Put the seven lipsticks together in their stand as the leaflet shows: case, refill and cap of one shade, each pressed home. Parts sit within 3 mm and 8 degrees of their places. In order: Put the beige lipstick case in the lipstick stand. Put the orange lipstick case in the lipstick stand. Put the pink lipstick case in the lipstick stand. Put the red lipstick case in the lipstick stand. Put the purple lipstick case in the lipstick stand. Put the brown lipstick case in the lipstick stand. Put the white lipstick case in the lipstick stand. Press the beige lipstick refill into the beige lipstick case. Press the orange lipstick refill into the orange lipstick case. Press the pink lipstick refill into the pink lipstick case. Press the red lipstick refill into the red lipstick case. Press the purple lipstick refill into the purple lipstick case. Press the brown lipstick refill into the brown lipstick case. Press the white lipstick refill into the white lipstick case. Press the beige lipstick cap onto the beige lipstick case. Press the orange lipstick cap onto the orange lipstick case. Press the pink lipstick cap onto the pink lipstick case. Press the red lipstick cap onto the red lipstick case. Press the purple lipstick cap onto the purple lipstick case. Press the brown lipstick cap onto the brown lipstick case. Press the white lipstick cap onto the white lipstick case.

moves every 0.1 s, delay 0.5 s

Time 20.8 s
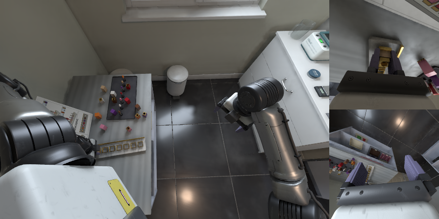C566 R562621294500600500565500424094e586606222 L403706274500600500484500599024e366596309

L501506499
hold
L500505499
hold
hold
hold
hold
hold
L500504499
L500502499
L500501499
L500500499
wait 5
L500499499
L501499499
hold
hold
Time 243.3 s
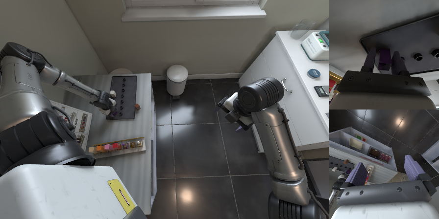C566 R562621294500600500565500424094e586606222 L417708336500600500544500590040e382588331

hold
hold
hold
L500500500500500500492
hold
hold
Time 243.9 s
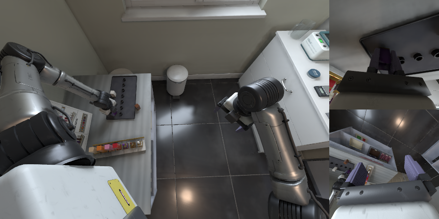C566 R562621294500600500565500424094e586606222 L417708336500600500544500590024e382588331

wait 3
L501495500
L501489500
L500477501
L500466500
L503458496500499500500
L506457489500497500500
L512463478499493500500
L516473469499490500500
L520484461500487500500
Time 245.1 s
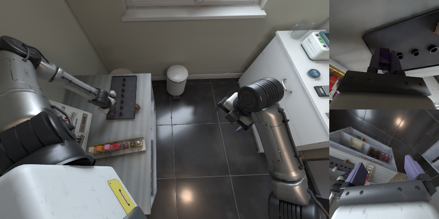C566 R562621294500600500565500424094e586606222 L418701336500600500544500590024e382584332

L522493458500486500500
L523497455500486500500
L523499455500486500500
L522499455500486500500
L522500456499485500500
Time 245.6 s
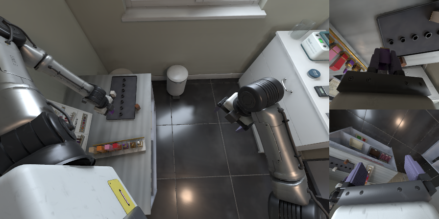C566 R562621294500600500565500424094e586606222 L423683326500600500534500594024e383566335

L520499458499486500500
L517499460500488500500
L514500465500490500500
L512502470500491500500
L509504476500492500500
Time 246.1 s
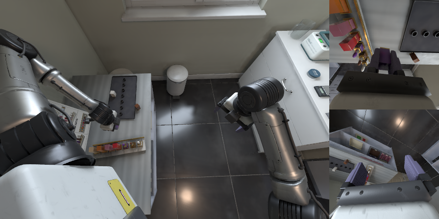C566 R562621294500600500565500424094e586606222 L434682303499600500508500600024e382579333

L506506481500494500500
L503508489
L501508496500499500500
L500506500
hold
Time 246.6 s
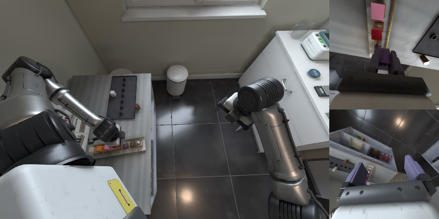C566 R562621294500600500565500424094e586606222 L442682285500600500488500599024e381598327

hold
hold
L501501501
L501502501
L501503501
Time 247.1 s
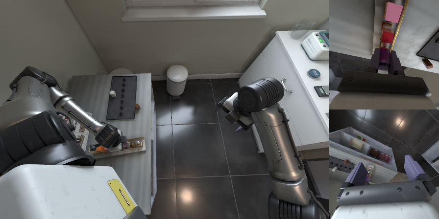C566 R562621294500600500565500424094e586606222 L444685281500600500484500599024e381606322

L501504500
L500504500
L500505499
L500505500
L500505500
L500505500
L500506500
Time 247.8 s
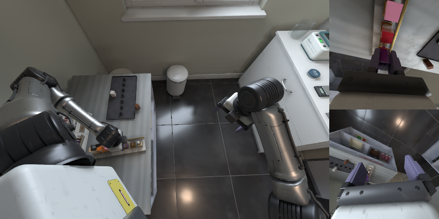C566 R562621294500600500565500424094e586606222 L444686281500600500484500599024e382607322

L500507500
L500506500
L500506500
L500506500
L500507499
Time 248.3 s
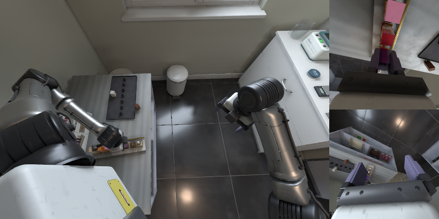C566 R562621294500600500565500424094e586606222 L444689281500600500484500599024e382608321

L500506500
L500506500
L500505500
L500505500
L500505500
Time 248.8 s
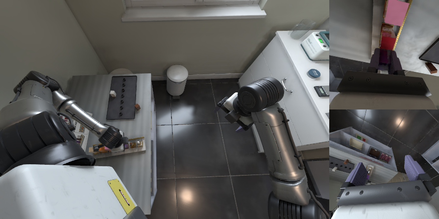C566 R562621294500600500565500424094e586606222 L444692281500600500484500599024e382610320

L500505500
L500504500
L500504500
L499504500
L500500500
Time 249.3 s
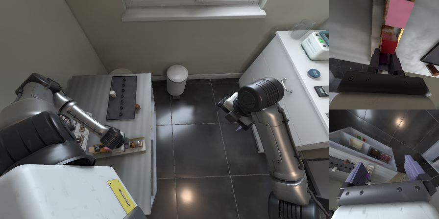C566 R562621294500600500565500424094e586606222 L444695281500600500484500599024e382612319

hold
hold
hold
hold
hold
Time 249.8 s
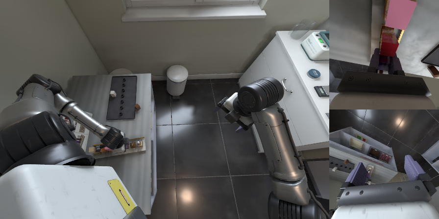C566 R562621294500600500565500424094e586606222 L444697281500600500484500599024e383612319

L500499500
L500498500
L500498500
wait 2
L500501500
L499502500
L499503500
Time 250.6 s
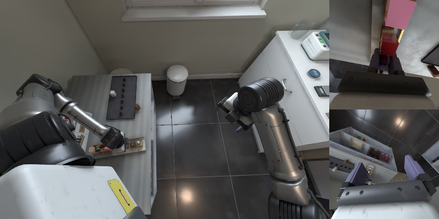C566 R562621294500600500565500424094e586606222 L444696281500600500484500599024e382612319

L500503500
hold
hold
L500501500500500500516
L500500500
hold
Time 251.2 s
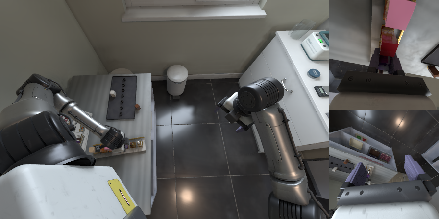C566 R562621294500600500565500424094e586606222 L444697281500600500484500599024e382612319

hold
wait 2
L500496500
L500491500
L501483500
L501477502500499500500
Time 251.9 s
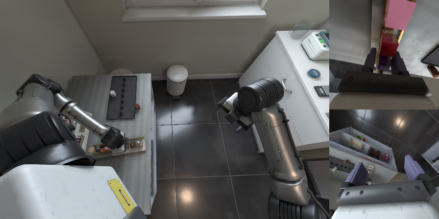C566 R562621294500600500565500424094e586606222 L444697281500600500484500599040e382612319

L503474513500496500500
L505477527500492500500
L508485538500489500500
L510493542500487500500
L510497544500486500500
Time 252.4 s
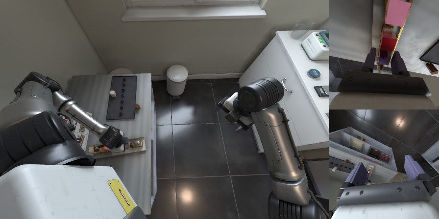C566 R562621294500600500565500424094e586606222 L444692281500600500484500599040e382610320

L508498545500486500500
L508500546500487500500
L509503546500487500500
L510502546500486500500
L510500546501486500500
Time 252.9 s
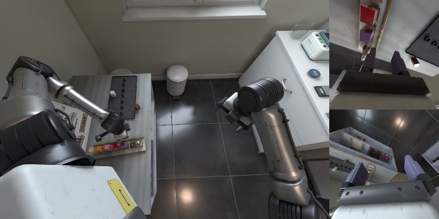C566 R562621294500600500565500424094e586606222 L447683297500600500467500595040e383599328

L509500547501486500500
L509503547500487500500
L509510546500488499500
L508520541500489499500
L505529529501492500500
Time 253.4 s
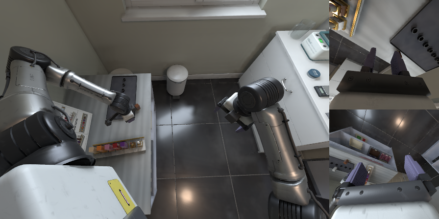C566 R562621294500600500565500424094e586606222 L452684321500600499445500584040e385592332

L503535516501496500500
L501534505
L500530501
L500524499
L500520499
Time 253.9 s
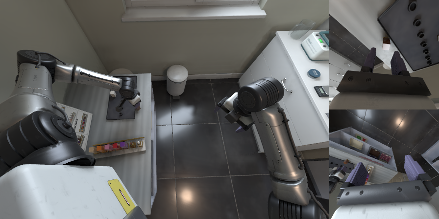C566 R562621294500600500565500424094e586606222 L456689344500600499428501569040e388596333

L500515499500500501500
L499511500
L499507499
L498504499
hold
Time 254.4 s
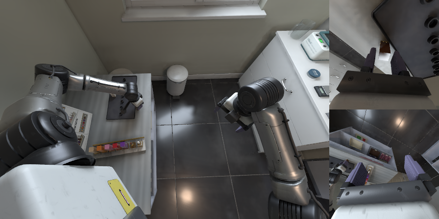C566 R562621294500600500565500424094e586606222 L457704346500600500427500568040e393609330

hold
L500500500500500499479
hold
hold
hold
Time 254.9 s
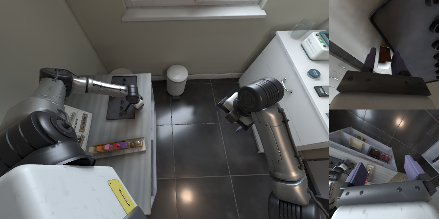C566 R562621294500600500565500424094e586606222 L456709346499600500427500568040e394613329

hold
hold
hold
hold
L500500500500500500492
hold
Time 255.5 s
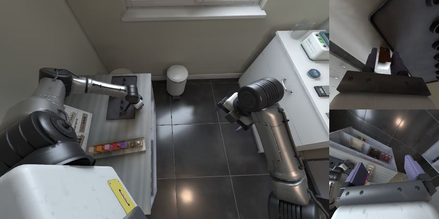C566 R562621294500600500565500424094e586606222 L456709346500600500427500568031e394612328

hold
L500496500
L500490500
L500479500
L500470499
L499462498
L499459496500502501500
L499461486500505501500
L499467473499508500500
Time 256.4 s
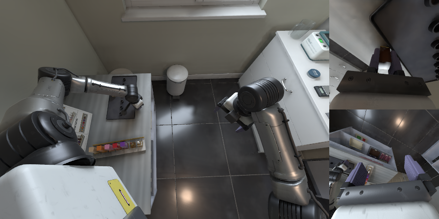C566 R562621294500600500565500424094e586606222 L456707346500600500427500568024e393611329

L499477462499511500500
L501486457499513500500
L502494454500514500500
L501499453500514500500
L498502452500514500500
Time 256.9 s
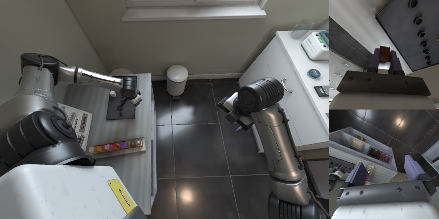C566 R562621294500600500565500424094e586606222 L456688343500600500429499570024e389597333

L496503452499513500500
L497501453499513500500
L497498454500514500500
L498497457500513500500
L498499461500512500500
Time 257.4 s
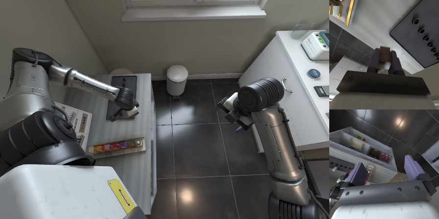C566 R562621294500600500565500424094e586606222 L456681321500600500446500584024e386595332

L499501467500511500500
L499502471500509500500
L500504476500507500500e504516492
L501506482500505500500
L501507491500503500500
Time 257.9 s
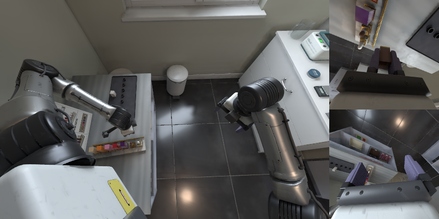C566 R562621294500600500565500424094e586606222 L455681297500600500468500595024e386604328

L500507497
L500505501
L501503501
hold
hold
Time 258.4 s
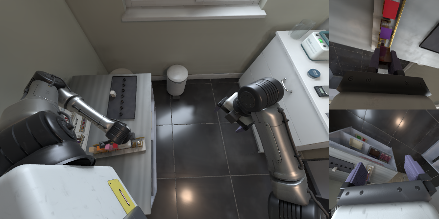C566 R562621294500600500565500424094e586606222 L455683283500600500483500599024e387613323

hold
hold
L500501500
L500503500
L500505500
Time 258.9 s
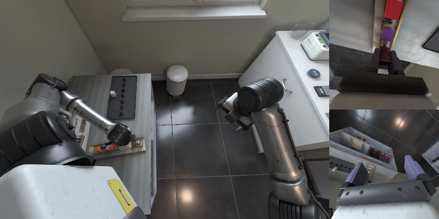C566 R562621294500600500565500424094e586606222 L455685283500600500484500599024e387615322

L500506500
L500506500
L500505500
L500505501
L499505501
L499506501
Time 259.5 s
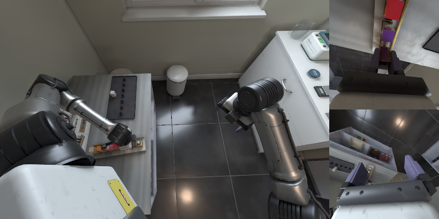C566 R562621294500600500565500424094e586606222 L455687283500600500484500599024e387615321

L499506501
L500506500
L500505500
L500506500
L500506500
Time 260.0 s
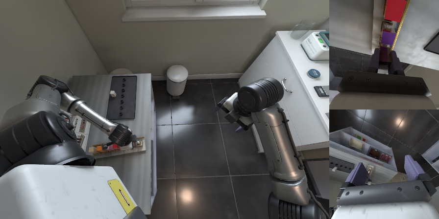C566 R562621294500600500565500424094e586606222 L455689283500600500484500599024e388616321

L500506500
L500506499
L500506499
L501505500
L500505500
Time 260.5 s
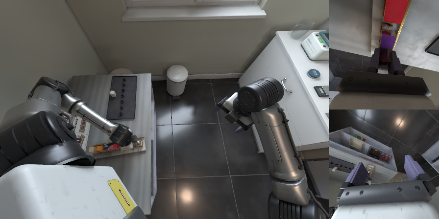C566 R562621294500600500565500424094e586606222 L455693283500600500484500599024e388617320

L500504500
L500504500
L500504501
L499504501
L499504501
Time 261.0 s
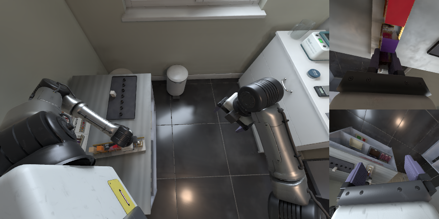C566 R562621294500600500565500424094e586606222 L455696283500600500484500599024e388619319

L500500500500500500500
hold
hold
hold
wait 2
L500499501
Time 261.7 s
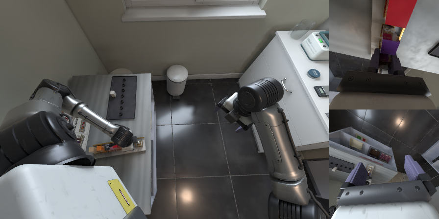C566 R562622294500600500565500424094e586606222 L455697283500600500484500599024e388619319

L500497501
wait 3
L500501500
L500503500
L500504500
L501504500
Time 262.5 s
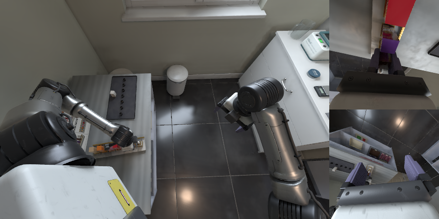C566 R562621294500600500565500424094e586606222 L455696283500600499484501599024e388619319

hold
hold
hold
L500501500500500500516
L500500501
hold
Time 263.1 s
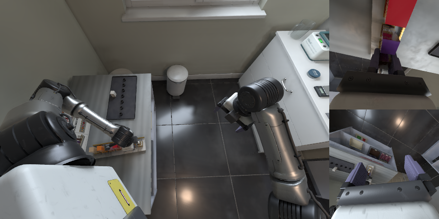C566 R562621294500600500565500424094e586606222 L455697283500600500484500599024e388619318

hold
hold
L500499500
hold
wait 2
L500497500
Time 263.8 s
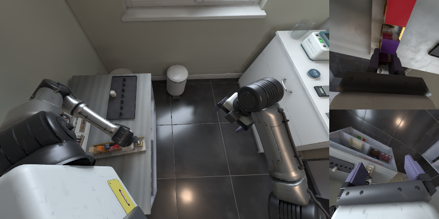C566 R562621294500600500565500424094e586606222 L455697283500600499484501599030e388619319

L499492500
L499484500
L498477501
L494474512500501500500
L488476525500502500500
L484485536500503500500
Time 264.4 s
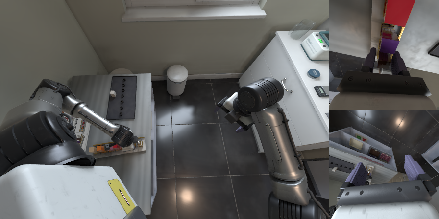C566 R562621294500600500565500424094e586606222 L455696283500600500484500599040e388619319

L482495540500503500500
L480499542500503500500
L479499545500503500500
L479500546
L481502545500502500500
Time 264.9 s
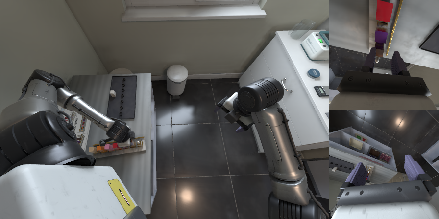C566 R562621294500600500565500424094e586606222 L452685288500600500485500599040e386609325

L481501542500503500500
L480500542501503500500
L479499542501503500500
L479500541500503500500
L478501542500503500500
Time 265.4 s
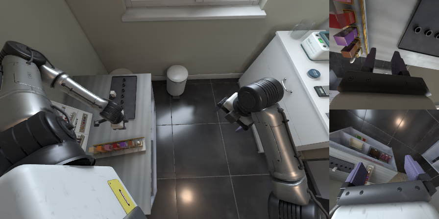C566 R562621294500600500565500424094e586606222 L442684310500600500490500600040e383586333

L478502543500503500500
L478501544500503500500
L479500543500503500500
L478500542500503500500
L478502541500503500500
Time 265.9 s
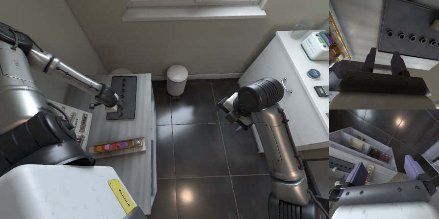C566 R562621294500600500565500424094e586606222 L432684332500600500495500600040e383572335

L479508539501503500500
L481516536501503500500
L486526526
L491533515
L496534506
